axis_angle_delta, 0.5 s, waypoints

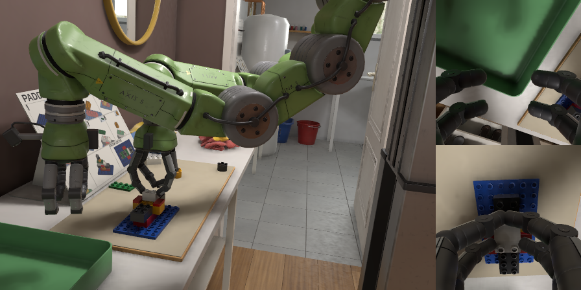R 467 142 83, -1 0 -100, -100 3 1, 0, tips 19 -8 143, 18 2 141, -18 19 146, -18 -22 146. L 521 411 136, 0 0 -100, 41 -91 0, 42, tips 19 29 131, 18 -29 131, -18 -29 131, -18 29 131. Base. Camera 166 985 433, 18 -95 -26, -98 -20 6

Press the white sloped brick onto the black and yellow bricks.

right position: -0.1 -0.1 -1.3; rotation: -0.93 0.29 -0.22 0.1; thumb: 0.0 1.5 -0.8; index: 0.0 -1.9 -1.1; middle: 0.0 -3.7 -2.0; ring: 0.0 3.7 -1.8
left position: 0.0 0.0 0.0; gripper: 4.2; thumb: 0.0 -0.1 0.0; index: 0.0 0.0 0.0; middle: 0.0 -0.1 0.0; ring: 0.0 0.0 0.0
base: 0.0 0.0 0.0
